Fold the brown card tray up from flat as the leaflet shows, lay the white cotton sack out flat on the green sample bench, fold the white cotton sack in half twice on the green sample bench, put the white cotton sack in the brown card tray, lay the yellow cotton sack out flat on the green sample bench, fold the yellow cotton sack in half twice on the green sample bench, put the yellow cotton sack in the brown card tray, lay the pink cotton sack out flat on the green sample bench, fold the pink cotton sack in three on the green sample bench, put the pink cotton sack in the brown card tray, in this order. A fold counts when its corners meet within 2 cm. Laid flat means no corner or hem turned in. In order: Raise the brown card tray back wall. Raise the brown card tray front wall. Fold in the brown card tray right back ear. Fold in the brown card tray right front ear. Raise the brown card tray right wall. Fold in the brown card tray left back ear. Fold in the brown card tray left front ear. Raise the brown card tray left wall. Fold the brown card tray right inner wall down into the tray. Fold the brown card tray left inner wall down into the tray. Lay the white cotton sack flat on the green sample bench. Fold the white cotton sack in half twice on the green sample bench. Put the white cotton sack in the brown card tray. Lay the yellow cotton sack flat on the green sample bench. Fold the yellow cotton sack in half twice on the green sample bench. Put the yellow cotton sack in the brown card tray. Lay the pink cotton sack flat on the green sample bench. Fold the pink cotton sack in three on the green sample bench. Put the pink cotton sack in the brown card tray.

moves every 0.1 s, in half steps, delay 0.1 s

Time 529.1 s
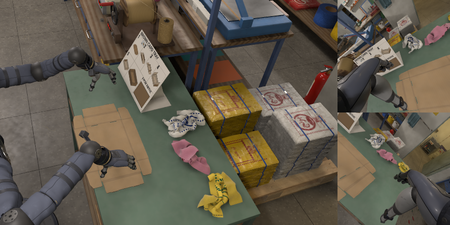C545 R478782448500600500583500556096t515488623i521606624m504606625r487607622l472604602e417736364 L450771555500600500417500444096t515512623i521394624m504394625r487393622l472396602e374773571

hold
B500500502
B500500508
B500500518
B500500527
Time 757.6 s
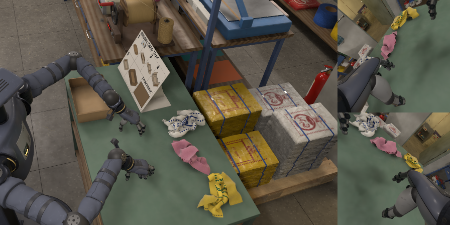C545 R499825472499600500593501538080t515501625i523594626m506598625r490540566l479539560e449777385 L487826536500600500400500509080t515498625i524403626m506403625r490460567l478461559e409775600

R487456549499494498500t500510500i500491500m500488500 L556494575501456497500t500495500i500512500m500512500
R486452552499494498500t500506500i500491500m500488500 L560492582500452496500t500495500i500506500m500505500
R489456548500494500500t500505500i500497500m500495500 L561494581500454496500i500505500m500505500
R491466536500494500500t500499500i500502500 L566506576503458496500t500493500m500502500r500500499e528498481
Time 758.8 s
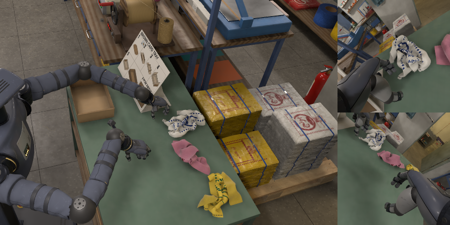C545 R496812486500600500590500544051t515514624i523580625m506580625r490540566l478539560e454770397 L522833574504600502416505445055t515488624i523418625m506418626r490460566l478461560e423779587

L499500498
L503504501t500495500i500505500m500505500
L512518510500498500500t501492500i500503500m500504499r500500499l501500499
L525534519500494500500t502477497i499510499m500510498r500500497l501500498
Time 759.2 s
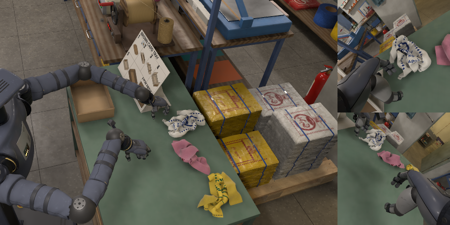C545 R496812486500600500590500544052t515514624i523581625m506580625r490540566l478539560e454770397 L523834574504600503417505445051t515486624i523420625m506420626r490460566l478461560e423779587

L536550527500492500500t500494499i500503499m500504499r500500499l501500500
L540558529500490500500t499505500i501500500m500499500r500500501l500500501
L526556520m500496501
L511546508i500498501
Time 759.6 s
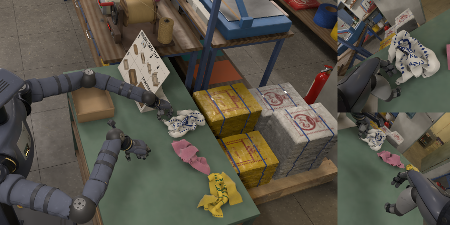C545 R496812486500600500590500544052t515514624i523581625m506580625r490540566l478539560e454770397 L530845580503600503420504440040t515479624i524424625m506424624r490460566l479461559e429784579

L501532502
L498520501
hold
L499504498
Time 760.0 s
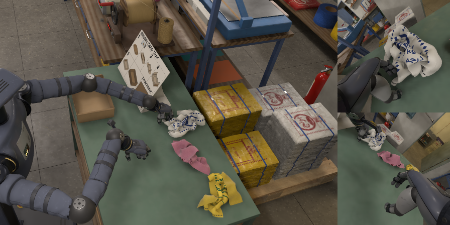C545 R496812486500600500590500544052t515514624i523581625m506580625r490540566l478539560e454770397 L531851580504600503420505440046t515483624i523423626m506423625r490460566l479461560e430788576

hold
Lt501501501
L500504500
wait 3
Lt501502500
hold
hold
Lt501496500i500505500m500505500
hold
Lt500495500i500506500m500505500
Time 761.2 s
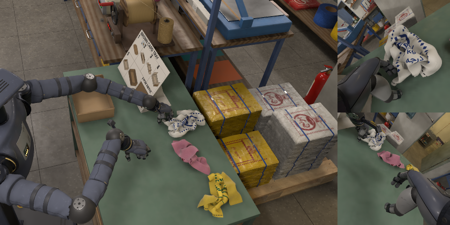C545 R496812486500600500590500544052t515514624i523581625m506580625r490540566l478539560e454770397 L530851580504600503420505440045t515483624i523424626m506423625r490460566l479461560e430788576

Lt500495500i500506500m500505500
Li500506500m500505500
Lt501495500i500506500m500505500
Lt501494500i500506500m500505500
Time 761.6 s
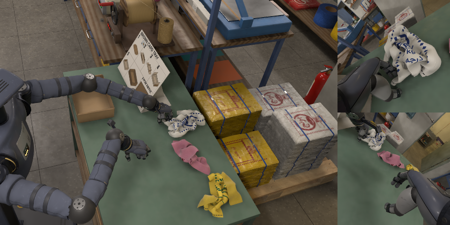C545 R496811486500600500590500544052t515514624i523581625m506580625r490540566l478539560e454770397 L530850580504600503420505440034t514480625i523432626m506431625r490460566l479461560e430788576

Lt501494500i500506500m500505500
Lt500494500i500506500m500505500
Lt500493499i500506499m500505500
Lt500493499i500506499m500505500
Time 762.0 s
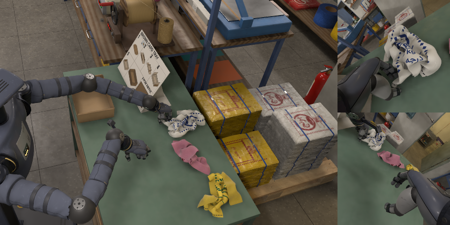C545 R495811486500600500590500544052t515514624i523581625m506580625r490540566l478539560e454770397 L530850580504600503420505440024t515476625i524439626m506437625r490460566l479461560e430788576

Lt500493500i500506500m500505500
Lm500505500
L500506500t500495500i500505500m500505500
Lt500493499i500506499m500505500
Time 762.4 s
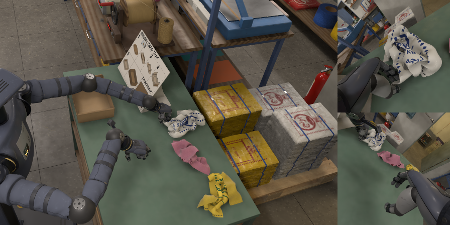C545 R496811486500600500590500544052t515514624i523581625m506580625r490540566l478539560e454770397 L530851580504600503420505440011t515470625i524446626m506443625r490460566l479461560e430788576

Lt500493499i500506499m500505500
Lt500493500m500505500
Lm500506500
Lt500493499
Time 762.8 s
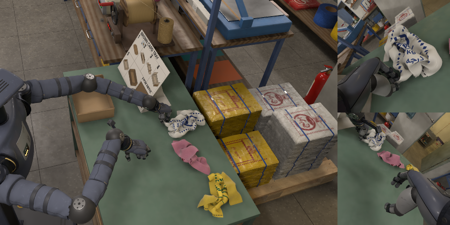C545 R496811486500600500590500544052t515514624i523581625m506580625r490540566l478539560e454770397 L530851580504600503420505440001t515466625i524451625m506448626r490460566l479461560e430788576

Lt501492498i499504499m499504498r500500499
Lt501487496i498507497m499507496r500500498l500500498
Lt501484495i497508497m499508495r500500497l501500497
Lr500500497
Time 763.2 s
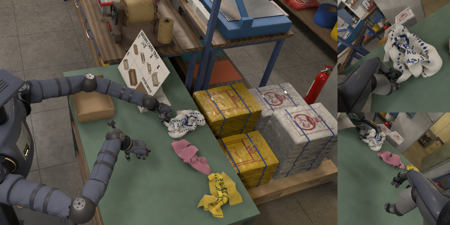C545 R495811486500600500590500544052t515514624i523581625m506580625r490540566l478539560e454770397 L530850580504600503420505440000t515465625i524452625m506449627r490460565l479461559e430788576

Lr500500497l501499497
Lr500500497
Lr500500497l500500498
Lr500500497l500500498
Ll500500498
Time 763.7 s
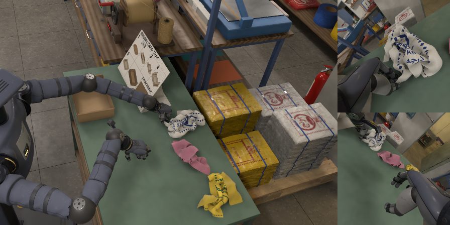C545 R495811486500600500590500544052t515514624i523581625m506580625r490540566l478539560e454770397 L531850580504600503420505440000t515465625i524452625m507450626r490460561l479460555e430788576

Lr500499497l500499498
Ll500499498
hold
Lt502481494i497508497m499509495r499499499l500499499
Lt503474490i496512495m498513493r499498500
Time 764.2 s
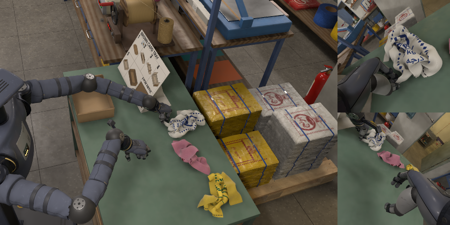C545 R495811486500600500590500544052t515514624i523581625m506580625r490540566l478539560e454770397 L531850580504600503420505440000t515465625i524452625m507450626r490459557l479459552e430788576

Lt503472489r499498499
L498502501
L492494497m496513493r500499499
L480476492
